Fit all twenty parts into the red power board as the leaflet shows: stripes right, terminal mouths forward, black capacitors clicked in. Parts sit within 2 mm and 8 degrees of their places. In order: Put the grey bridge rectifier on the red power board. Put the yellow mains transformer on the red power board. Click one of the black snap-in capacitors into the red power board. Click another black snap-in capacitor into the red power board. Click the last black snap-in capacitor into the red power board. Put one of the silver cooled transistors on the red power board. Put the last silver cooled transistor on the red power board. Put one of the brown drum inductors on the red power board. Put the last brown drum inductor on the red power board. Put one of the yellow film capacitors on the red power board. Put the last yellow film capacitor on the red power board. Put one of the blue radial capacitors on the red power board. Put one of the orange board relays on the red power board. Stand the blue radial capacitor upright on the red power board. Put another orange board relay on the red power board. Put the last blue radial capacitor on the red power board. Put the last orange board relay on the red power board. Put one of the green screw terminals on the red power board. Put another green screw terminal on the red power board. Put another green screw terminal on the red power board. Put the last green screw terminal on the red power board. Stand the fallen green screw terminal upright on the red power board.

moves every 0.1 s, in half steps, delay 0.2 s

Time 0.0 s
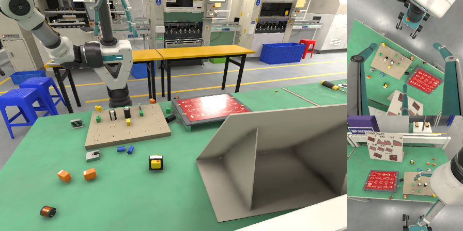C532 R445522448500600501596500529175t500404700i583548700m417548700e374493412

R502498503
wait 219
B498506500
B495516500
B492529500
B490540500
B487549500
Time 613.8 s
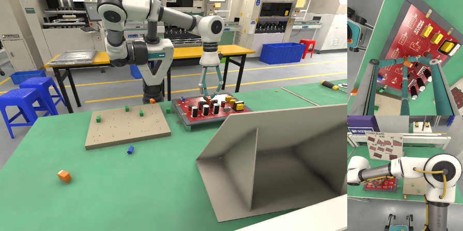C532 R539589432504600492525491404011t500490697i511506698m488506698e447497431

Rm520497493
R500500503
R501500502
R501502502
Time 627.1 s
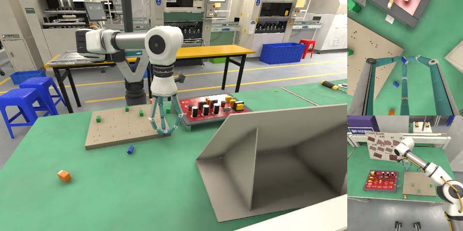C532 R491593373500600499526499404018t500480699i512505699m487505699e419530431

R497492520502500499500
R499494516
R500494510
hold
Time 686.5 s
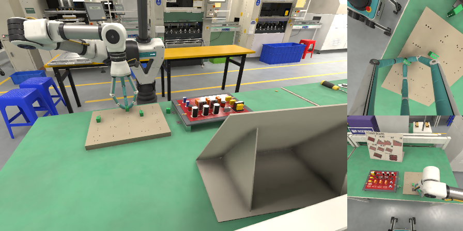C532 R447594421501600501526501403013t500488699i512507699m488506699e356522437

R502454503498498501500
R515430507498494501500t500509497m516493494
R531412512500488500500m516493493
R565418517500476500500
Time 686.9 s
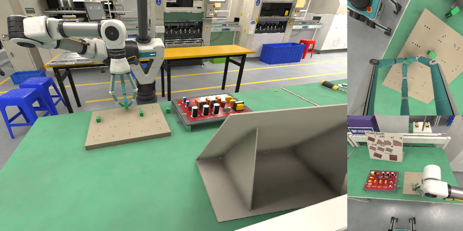C532 R446590421501600500526500404010t500490698i511505698m489505699e356520438

R598434522500464500500e588452471
R623458526501452502500e610454461
R634476528501446502500e623464457
R636486530500442500500i483494494m516494494e621478459
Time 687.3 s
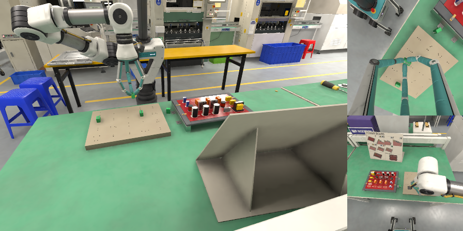C532 R457578423501600500540500408009t500490697i511505698m489504698e364513437

R636492530499438498500e622490460
R633494529499436498500e621496466
R632498528499434498500t500506498i483495494m517495494e624504469
R629500527500432497500e620514471
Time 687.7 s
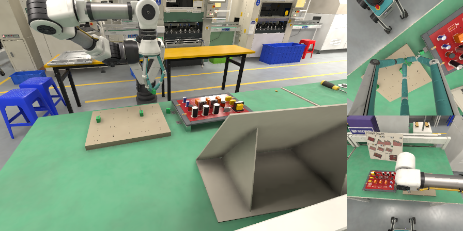C532 R478576428500600501567501426008t500492697i511504698m490504698e385507431

R630500529500432497500e621516479
R629500527500432497500i482495494
R630500529499434498500m518496493
R631500530500434500500
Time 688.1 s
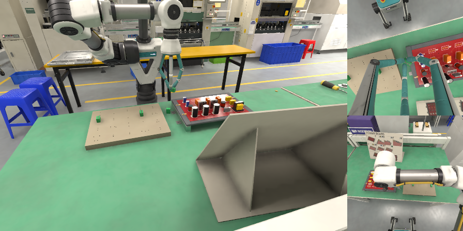C532 R499576432500600501590500456008t500492697i511505698m489504698e406507427

R632500532499436498500i482495493e630524504
R635502532500438500500t500505498e633524516
R637504531499442498500i481495493e632526525
R634510531499448498500e628532530
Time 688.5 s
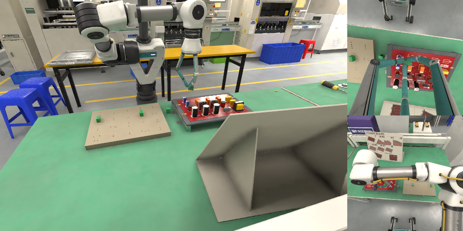C532 R520577437499600501600501491008t500492697i511505698m490505698e427510426

R624518528499456498500t500504499e616532534
R597532524499468498500m519496493
R566546519499478498500
R536550508
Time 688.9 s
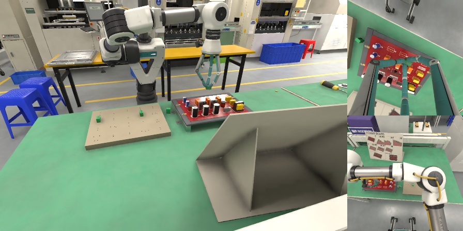C532 R541578442499600501598501520008t500492697i511505698m490505698e449514432

R516544505i481496493m518496493
R505528504
Rt500503499
Rm519497493
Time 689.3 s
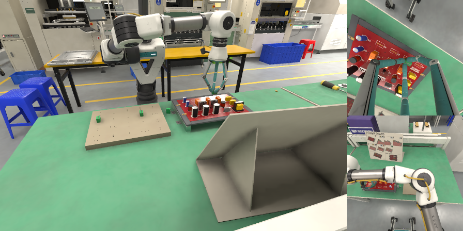C532 R548586443499600501596500526008t500492697i511506698m490505698e456519433

hold
hold
R500498503499500498500
R497502500501498494500
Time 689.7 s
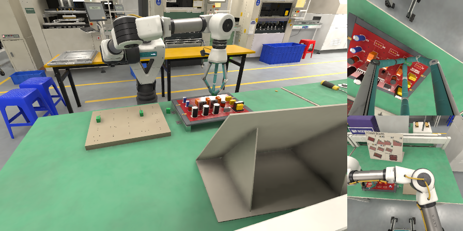C532 R548587443500600501596500526008t500492697i511506698m490505698e456520433

R493504498502496489500t500502499
R493506498
R496506501
R500506503t500502500
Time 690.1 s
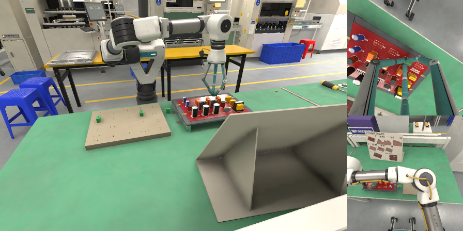C532 R547588443503600501596497527008t500492697i511506698m490505698e455521431

Rm519497493
R501506502
R501506502
R501506502m519498493
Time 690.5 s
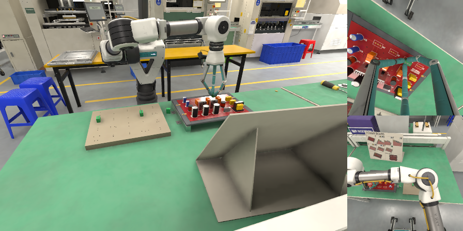C532 R547589443505600502596495528009t500492698i511506698m490505698e452522430

R501506502
R500504503t500501499
Ri480497492
hold
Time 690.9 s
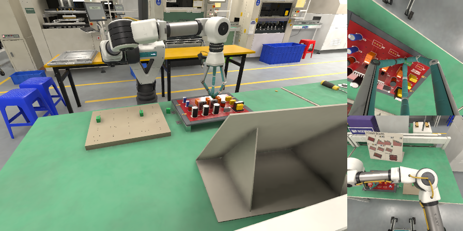C532 R547590443505600502596495528009t500492698i511506698m490505698e453522430

Rt500501500
hold
Ri481496493
Rt500496500i504502500m496502500
Rt500496499i503502499m497502499
Ri503502499m497502499
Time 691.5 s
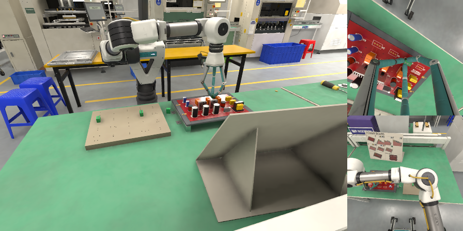C532 R547591443505600502596495528009t500491698i511506698m489505698e452523429

Rt500500499i504503500m496503500
Rt500500501m498501501
Rt500499502i503502502
Rm500500502
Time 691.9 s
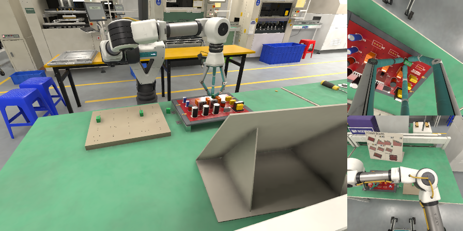C532 R547591443505600502596495528018t500488696i515509697m485508698e452523429

Rt500498502
Rt500498501
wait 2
R502478503t500492500i502501500m496503499
R497458502t500487500i507504500m491506499e498482507
R474444494t500483500i512507500m487508500e472474498
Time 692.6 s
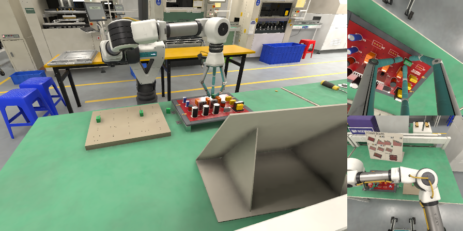C532 R547591443505600502596495528023t500485699i518510699m484509700e452523429

R443444483t500483500i514508500m485509500e446472487
R402458468t500487500i511507500m488507500e406480470
R369474457m493504500e376492459
R350486451500500503500e357504456
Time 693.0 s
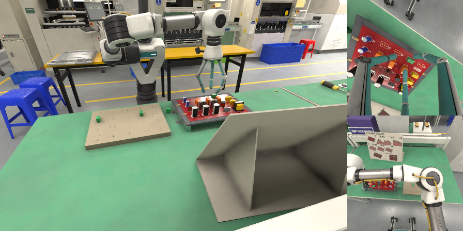C532 R542583441505600501596495528059t500464699i531518699m469518699e449519429

R342492450e351510463
R341498448e349510474
R341498448499500506500
R342498450
